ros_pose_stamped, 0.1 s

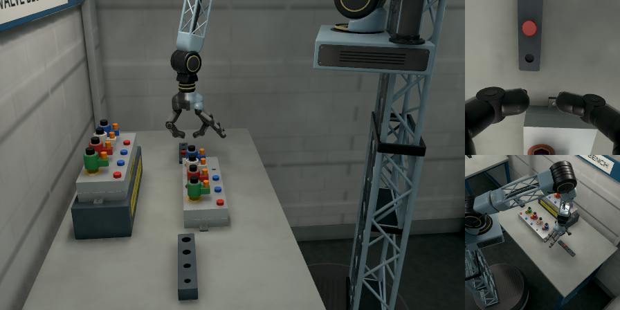R 618 -5 107, -1 0 -100, -94 -34 1, 26, tips 0 -26 158, 30 124 157, 0 24 161, -30 124 157. Base. Camera 123 1445 684, 20 -90 -39, -97 -23 1
pose: {position: {x: 0.6181, y: -0.0051, z: 0.1069}, orientation: {x: 0.817, y: -0.576, z: -0.004, w: 0.002}}
gripper: {position: 0.0263}
thumb: {thumb_x: 0.0000, thumb_y: -0.0256, thumb_z: 0.1581}
index: {index_x: 0.0303, index_y: 0.1245, index_z: 0.1566}
middle: {middle_x: 0.0000, middle_y: 0.0240, middle_z: 0.1607}
ring: {ring_x: -0.0303, ring_y: 0.1245, ring_z: 0.1566}
base: {forward: 0.0000, left: 0.0000, turn_left: 0.000}

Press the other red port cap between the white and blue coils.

pose: {position: {x: 0.6460, y: -0.0411, z: 0.0705}, orientation: {x: 0.816, y: -0.577, z: 0.000, w: 0.000}}
thumb: {thumb_x: 0.0000, thumb_y: -0.0254, thumb_z: 0.1581}
index: {index_x: 0.0303, index_y: 0.1240, index_z: 0.1574}
middle: {middle_x: 0.0000, middle_y: 0.0241, middle_z: 0.1606}
ring: {ring_x: -0.0303, ring_y: 0.1241, ring_z: 0.1574}
base: {forward: 0.0001, left: 0.0001, turn_left: 0.000}
